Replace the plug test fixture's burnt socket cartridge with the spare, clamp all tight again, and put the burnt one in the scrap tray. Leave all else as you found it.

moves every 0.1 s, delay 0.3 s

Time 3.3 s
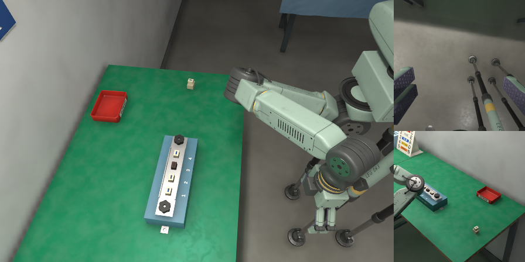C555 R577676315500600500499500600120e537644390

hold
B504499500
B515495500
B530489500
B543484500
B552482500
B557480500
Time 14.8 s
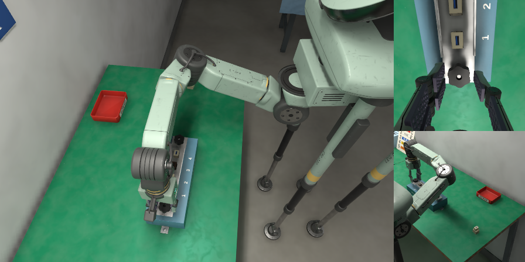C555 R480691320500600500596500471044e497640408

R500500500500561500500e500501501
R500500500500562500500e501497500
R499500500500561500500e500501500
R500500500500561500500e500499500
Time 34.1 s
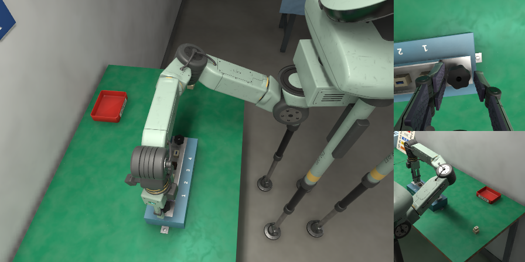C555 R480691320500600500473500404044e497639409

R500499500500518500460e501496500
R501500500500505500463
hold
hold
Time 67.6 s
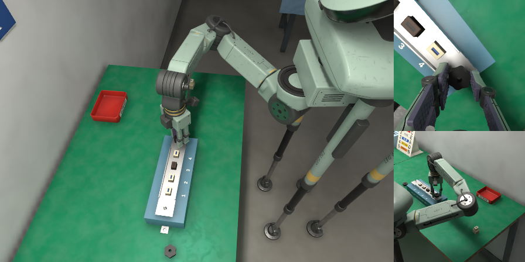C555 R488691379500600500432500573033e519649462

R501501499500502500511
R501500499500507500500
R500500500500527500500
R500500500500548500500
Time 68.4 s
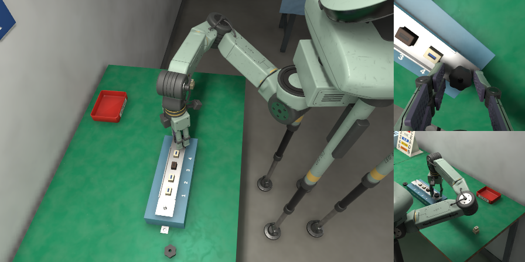C555 R488691379499600500449500586044e520645462

R500500500499562500500e501499501
R500500500500562500500e500501501
R500500500500561500500e501498500
R500500500500561500500e500501500
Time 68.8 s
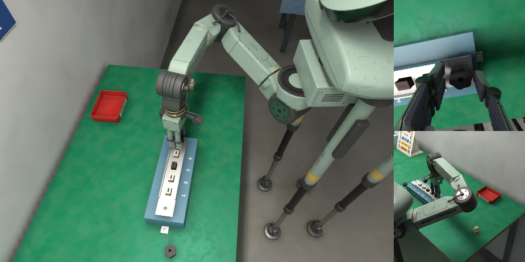C555 R488691378500600500543500590044e523639461

R500500501500561500500e498504500
R500500500500560500500e499501500
R499500500500560500500e499501500
R500500500500560500500e500499500
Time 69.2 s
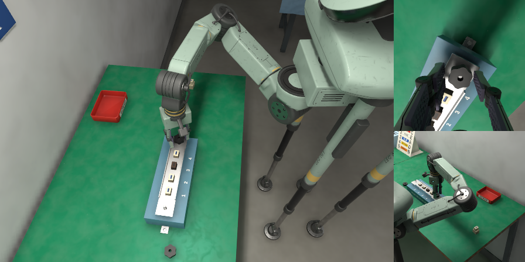C555 R488691379500600500597500524044e523639461

R500500500500561500500e500500500
R500500500500560500500e500501500
R500500500500560500500e501498500
R500500500500561500500e500501500
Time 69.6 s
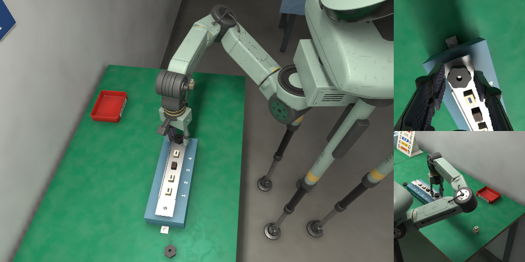C555 R488691379500600500581500442044e523639461

R500500500501561500500e501498499
R500501500500561500500e500501500
R500500500500560501500e500499500
R501500500500561500500e500499500
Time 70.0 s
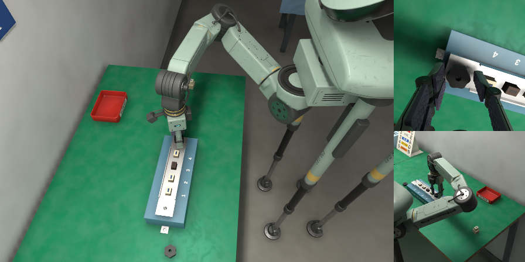C555 R488691379500600500508500400044e523639461

R500500500500561500500e498503500
R500500500500556500460e501498500
R500500500500539500460e503494499
R501499501500517500460
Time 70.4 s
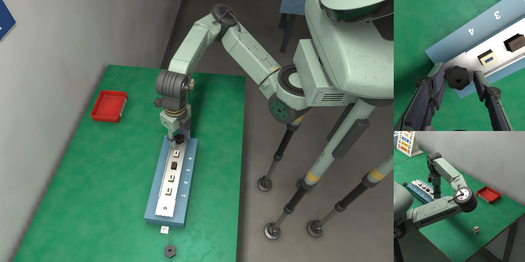C555 R488691379500600500428500430044e523639461

R500499500500504500461
hold
hold
hold
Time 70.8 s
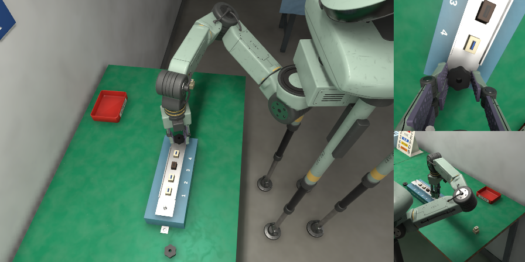C555 R488691379500600500402500479033e524638461

hold
hold
hold
R499499500
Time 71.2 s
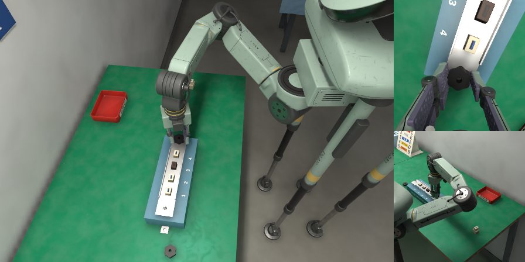C555 R488691379500600500402500479033e524637461

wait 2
R499499500500476500500
R499499500500451500500
R499499500500439500500e486528500
R498498500500438500500
R498498500500438500500e493512498
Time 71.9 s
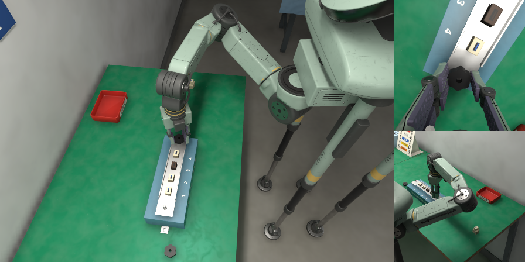C555 R488691379500600500409500459033e523639461

R498498499500439500500e497502498
R498498499500439501500e500497499
R498498499500437501500e501496499
R498499499500437501500e499499499
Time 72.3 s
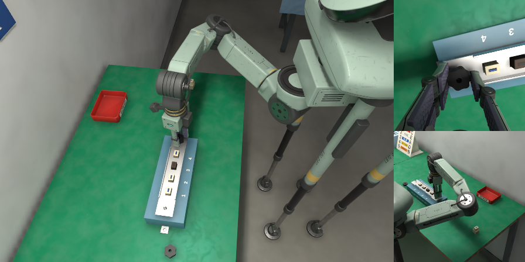C555 R488691379501600500473500404033e519648462

R498498499500439501500e499500499
R498498499499438500500e498502499
R498498498499437500500e501497499
R498498498499438500500e499499499
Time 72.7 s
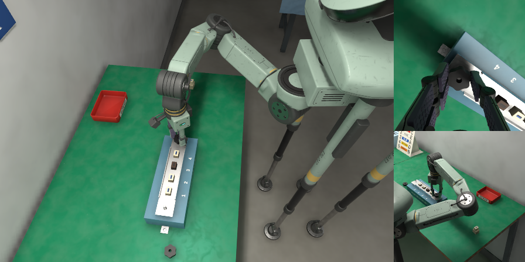C555 R488691379501600501557500418033e519648462

R498498498499439500500e500498499
R498498497499439500500e500498499
R499498497499439500500e500500499
R499498497499438500500e498502499
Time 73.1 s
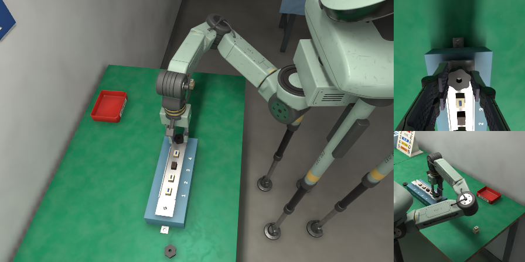C555 R488691379500600501600500493033e519647462

R499498497499437499500e498503499
R500498497499437499500e500498499
R500498497500439499500e498500498
R500498498500439500500e499497499
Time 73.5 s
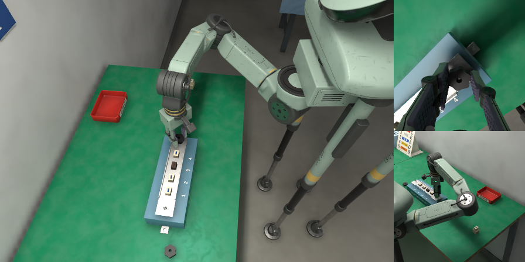C555 R488691379500600501570500572032e519647462

R500499498499438500500e498504499
R500499498499438499500e500500500
R500500498500443499500e497505499
R500500499500462500500e497505499
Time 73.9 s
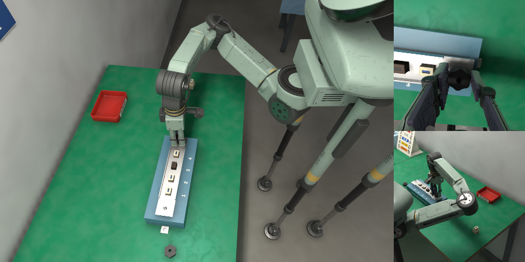C555 R487690379500600501489499599032e519647461

R500500499500484500500
hold
hold
hold
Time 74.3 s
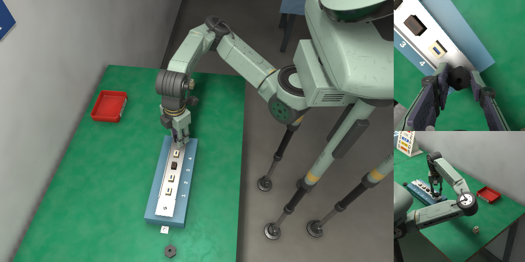C555 R488690379500600500431500572032e518649461

R500498500
R500496500
R500494500
R500494500
R500494500
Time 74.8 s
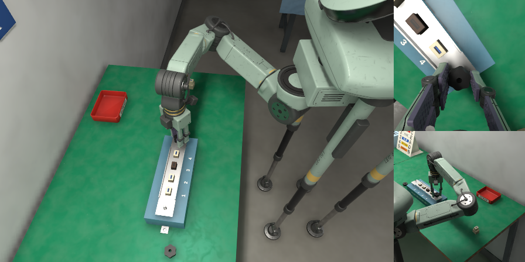C555 R487690379500600501430500571032e518649461

R500495500
R500497500
hold
hold
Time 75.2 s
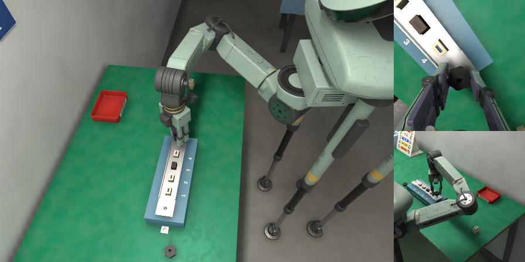C555 R487687379500600500430500571032e518648461

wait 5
R503493507500502500500
R507487516500505500500
R514489531500509500500
R519498542500513500500e540501533
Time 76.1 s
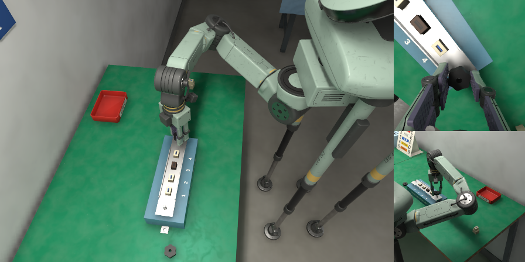C555 R487687379500600501430500571032e518648461

R520510546500515500500e552495535
R518521541500515500500e550498530
R512534527500510499500e531510521
R506544514500506499500
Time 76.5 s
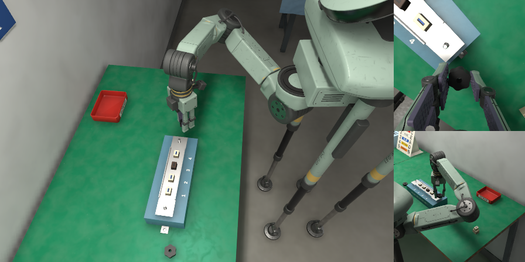C555 R492684390500600500439500579032e528647469

R502547506
R501540502500502500500
R501528501
R500516500
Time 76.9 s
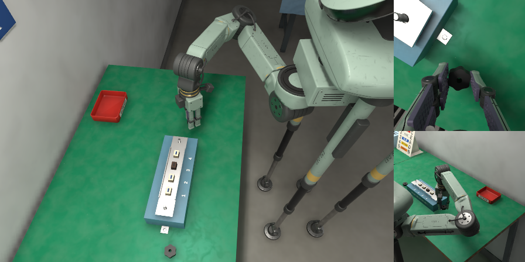C555 R498699403501600500453500588032e543651479

R500508500
R500503500500500501517
hold
hold
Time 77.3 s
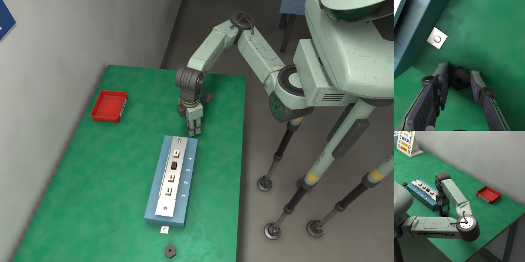C555 R498710403501600500454500589032e543657481

hold
hold
hold
hold
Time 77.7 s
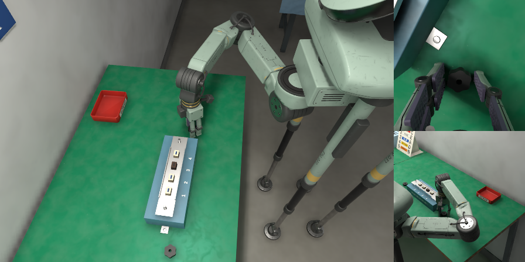C555 R498711403500600500454500589049e543657481

hold
R500487500500501500500
R499473500500503500500
R499460499500511500500
R499455497500520499500e502466491
R496456488500529500500
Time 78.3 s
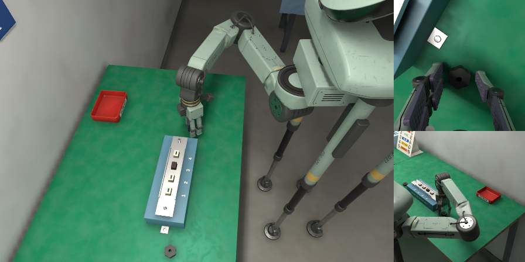C555 R498709403500600500454500589050e543657481

R494462478500536500525
R491476466500543500500e478471475
R489486459500549500500e464486472
R487494453500552500500e455498469
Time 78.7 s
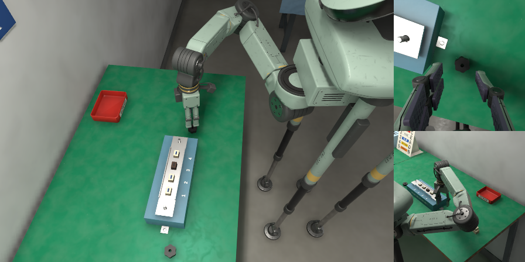C555 R497689400499600500486500599050e544644478

R486498451500552500500e455500466
R487501451499550500500e458503464
R487500451499550501500e462501462
R487500450500550501500e465501459
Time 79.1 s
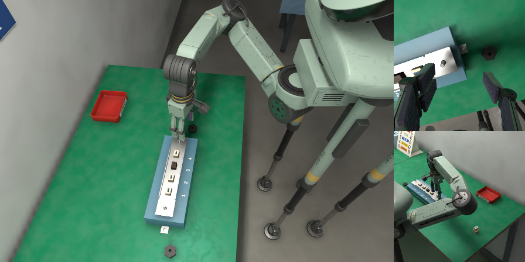C555 R492684383500600501552499585075e530636466

R487499450500550501500e467504457
R488499456499544501500e476500462
R490500466499535501500e483499470
R494500481499520501500e490501483
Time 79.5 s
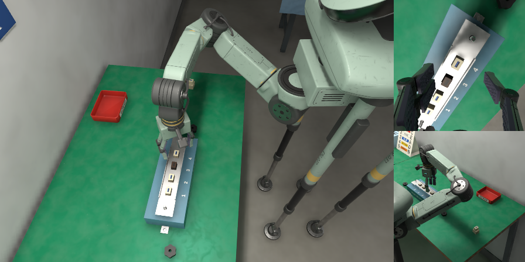C555 R487683362500600501596499529075e514636449

R498501493
R499501500499501500500
hold
R500502500500500500493
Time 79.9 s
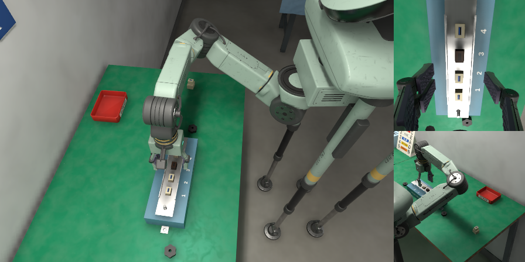C555 R484683350500600501599500487075e506636436

R500510500
R500518501
R500522501
R501520501
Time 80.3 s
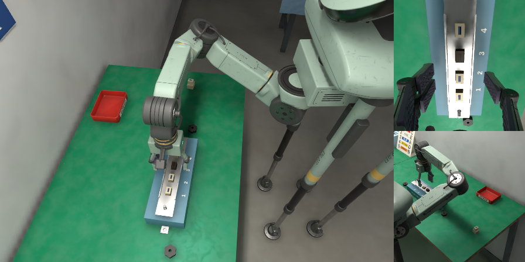C555 R484684350500600500599500487075e506636436

R501516500
R501513499
R500508499
hold
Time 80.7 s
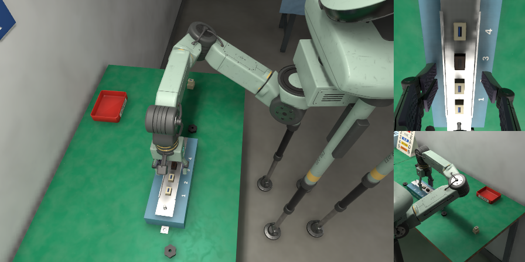C555 R484692350500600500599500487068e505640437

hold
R500500500500500500460
R500500500500500500460
R500500500500500500460
R500500500500500500460
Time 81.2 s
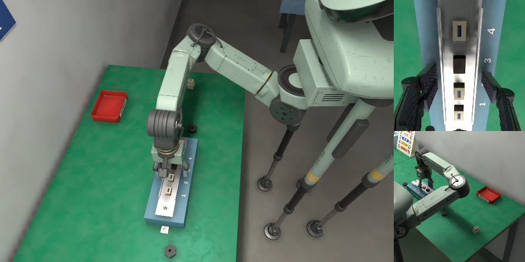C555 R484695350500600500599500487068e504641437

R500500500500500500460
R500500500500500500490
R500500500500500500490
R500500500500500500490
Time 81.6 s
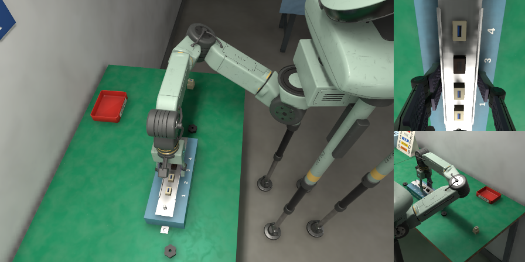C555 R484695350500600500599500487052e504641437

hold
hold
hold
hold
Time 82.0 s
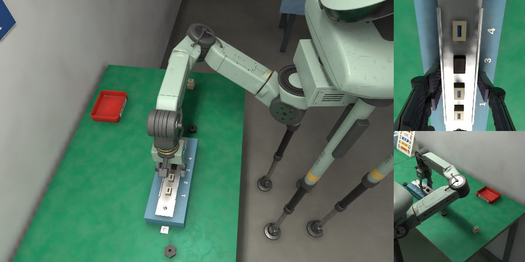C555 R484695350500600500599500487051e504641437

R500497500
R500494500
R500492500
R500492500
R500492500
R500492500
R500492500
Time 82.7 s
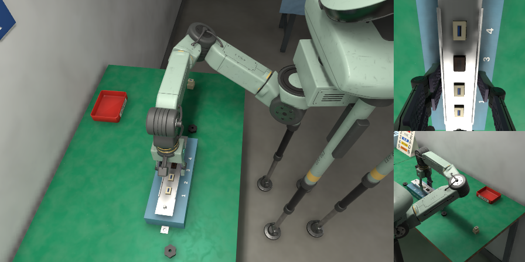C555 R484693350500600500599500487051e505640437

R500492500
R500490500
R500489500
R501491500
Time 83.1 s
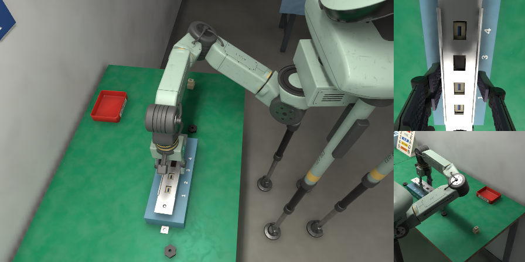C555 R484690350500600500599500487051e505639437

hold
hold
hold
R487497501
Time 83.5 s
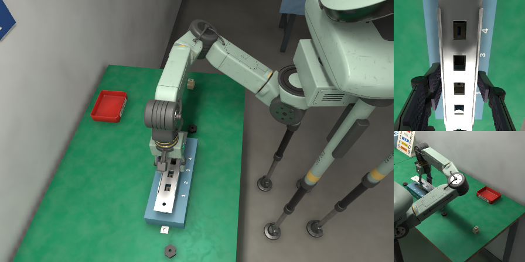C555 R484686350500600500599500487051e506637437

R473494503
R459495506
R449499509
R446508509
R450518507
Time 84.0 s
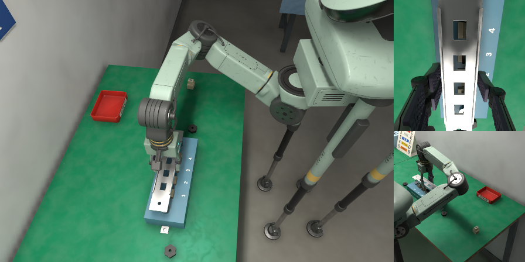C555 R479685350500600500599500487051e505638435

R462533504
R475545502
R487547500
R495541500
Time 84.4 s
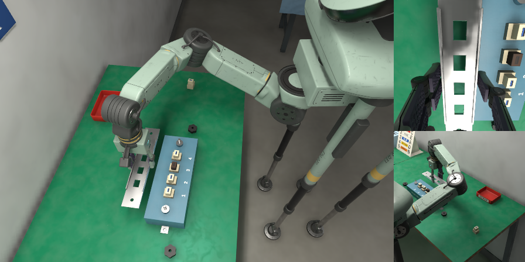C555 R458688353501600500599499487051e501642431

R500529500
R501518501
R500507501
R501503500500500500516
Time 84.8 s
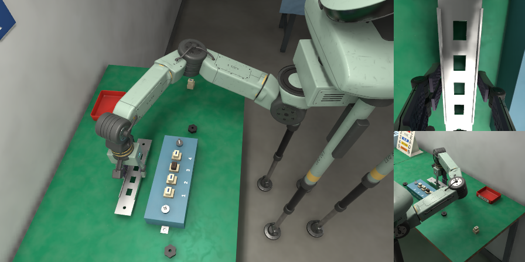C555 R451707354500600501599500487051e498651430

hold
hold
hold
hold
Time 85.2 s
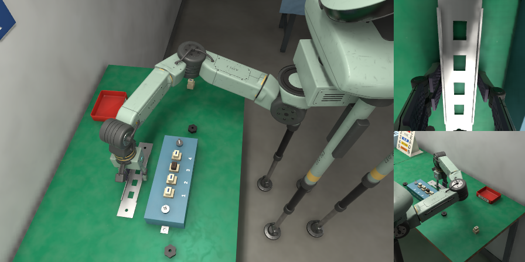C555 R451711354500600500599500487051e498653431

hold
hold
hold
R499488500
